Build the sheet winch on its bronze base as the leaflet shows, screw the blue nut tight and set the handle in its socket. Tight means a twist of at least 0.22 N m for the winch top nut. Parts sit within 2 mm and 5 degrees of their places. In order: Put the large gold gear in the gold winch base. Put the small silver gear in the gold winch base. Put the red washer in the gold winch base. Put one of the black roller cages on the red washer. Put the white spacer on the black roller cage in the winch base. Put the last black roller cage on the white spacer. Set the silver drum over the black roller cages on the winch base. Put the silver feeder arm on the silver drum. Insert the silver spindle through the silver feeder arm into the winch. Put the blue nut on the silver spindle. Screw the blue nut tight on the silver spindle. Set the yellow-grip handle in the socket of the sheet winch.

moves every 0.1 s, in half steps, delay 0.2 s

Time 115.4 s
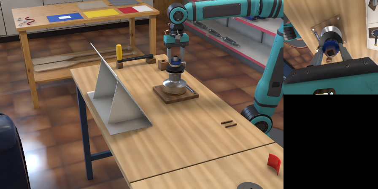C528 R538662644500600500401500487051

R502498502500620500500
R502498502500618500500
R502498502500602500500
R502498502500578500500
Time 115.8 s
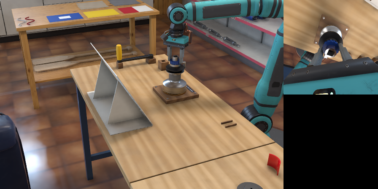C528 R538662644500600500427500568051

R502498502500546500500
hold
hold
hold
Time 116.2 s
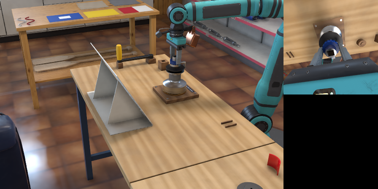C528 R538662644500600500464500593051

R502498502500500500515
R502498502500500500512
hold
R502498500
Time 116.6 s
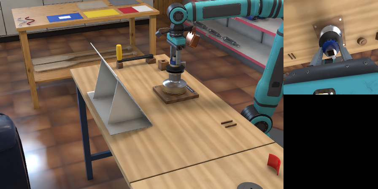C528 R538662645500600500466500594064

R502498500500494500500
R502498500500474500500
R502498500500450500500
R502498500500420500500
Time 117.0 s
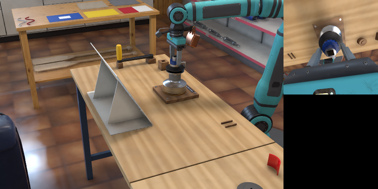C528 R539662645500600500464500593063

R502498500500396500500
R502498500500382500500
R502498500500380500500
R502498500500380500500
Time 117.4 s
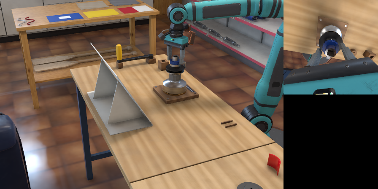C528 R538662645500600500421500561063

R502498502500380500500
R502498502500380502500
R502498502500380502500
R502498500500380500500
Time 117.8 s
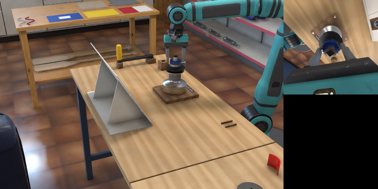C528 R538662645500600500403500478063

R502498500500380500500
R502498500500380500500
R504498499500380500500
R502498500500380500500
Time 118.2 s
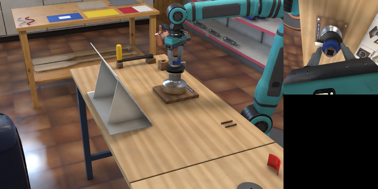C528 R538662645500600500447500415063

R502498500498380500500
R502498502498380500500
R502498502498380500500
R502498500500380500500
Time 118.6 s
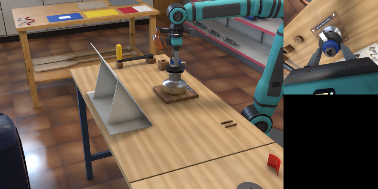C528 R538662644500600500512500401063

R502498500500380500500
R502498500500380500500
R502498502500380500500
R502498502500380500500
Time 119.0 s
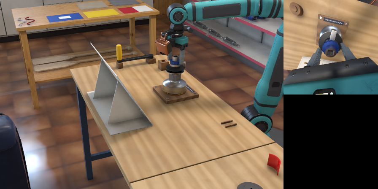C528 R539662645500600500584500446063

R502498500500382500500
R502498500500398500500
R500498500500422500500
R500498500500454500500
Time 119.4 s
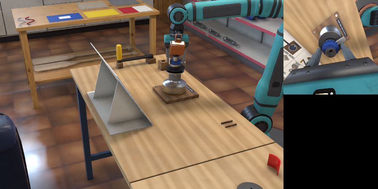C528 R539662645500600500598500518063

hold
hold
hold
R504498501500500500460
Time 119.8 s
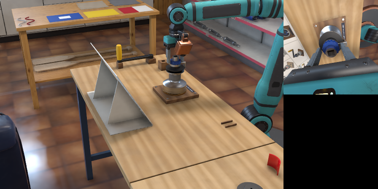C528 R538662645500600500592500538063

R502498502500500500460
R502498502500500500460
R502496500500500500490
R502496500500500500490
R502496500500500500490
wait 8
R502496500500524500500
R502496500500552500500
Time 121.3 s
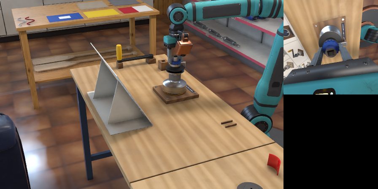C528 R538662645500600500592500538051

R502496500500584500500
R502496500500604500500
R502496500500616500500
R502496500500620500500
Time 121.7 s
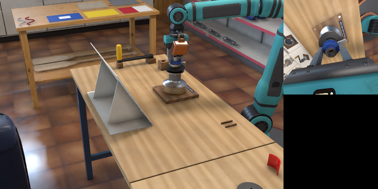C528 R538662645500600500599500510051

R502496500500620500500
R502496500500620500500
R502496500500620500500
R502496500500620500500
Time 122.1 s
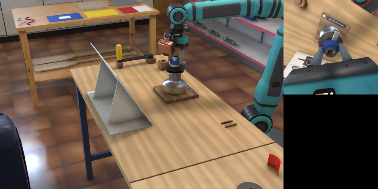C528 R538662645500600500579500439051

R502496500500620502500
R502496502500620502500
R502496502500622502500
R502496502500622500500
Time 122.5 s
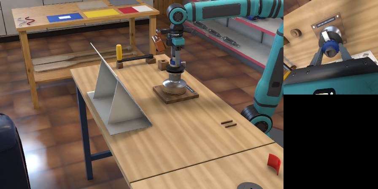C528 R539662645500600500513500401051

R502496500500620500500
R502496500500620500500
R502496502500620500500
R502496502500620500500
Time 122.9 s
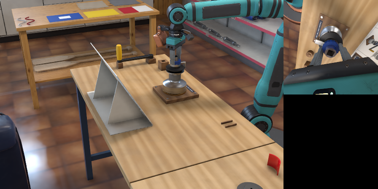C528 R539662644500600500439500421051

R502496502500620500500
R502496502502620500500
R502496502502620500500
R502496502502620500500
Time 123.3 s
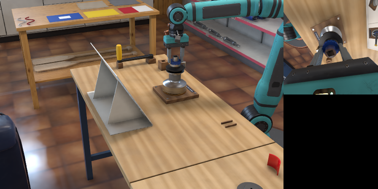C528 R538662644500600500401500487051

R502496502500620500500
R502496502500618500500
R502496502500602500500
R502496502500578500500
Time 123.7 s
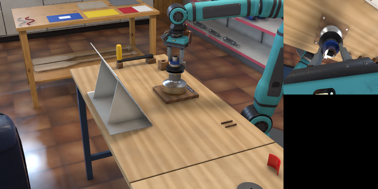C528 R538662644500600500421500561051

R502496502500546500500
hold
hold
hold
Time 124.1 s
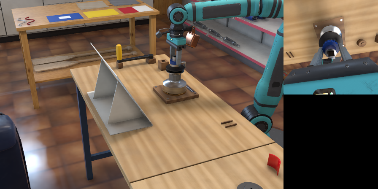C528 R538662645500600500463500593051

R502496502500500500514
R502496502500500500512
hold
R502498500
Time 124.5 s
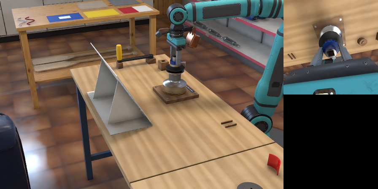C528 R538662645500600500466500594054

R502498500500494500500
R502498500500474500500
R502498500500450500500
R502498500500420500500
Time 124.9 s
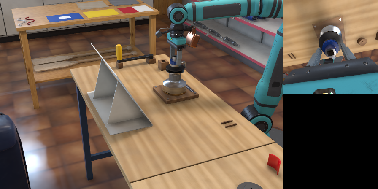C528 R539662645500600500465500594063

R502498500500396500500
R502498500500384500500
R502498500500380500500
R502498500500380500500
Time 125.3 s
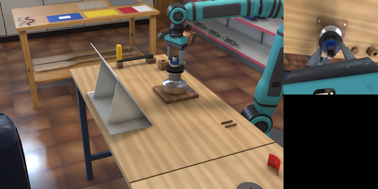C528 R539662645500600500427500568063

R502498500500380502500
R502498502500380502500
R504498501500380502500
R502498500500380500500
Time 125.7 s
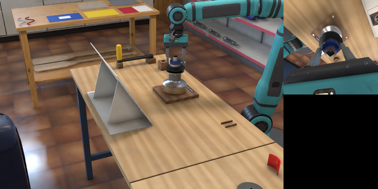C528 R538662645500600500400500497063

R502498500500380500500
R502498500500380500500
R502498502500380500500
R502498500500380500500
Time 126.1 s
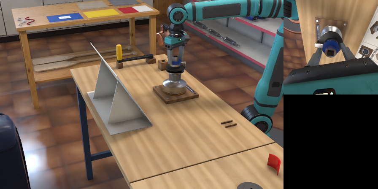C528 R538662645500600500431500427063

R502498500500380500500
R502498500498380500500
R502498502498380500500
R502498502498380500500
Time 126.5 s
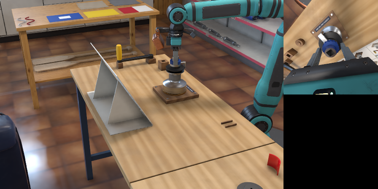C528 R539662644500600501512501401063

R502498500500380500500
R502498500500380500500
R502498500500380500500
R502498502500380500500
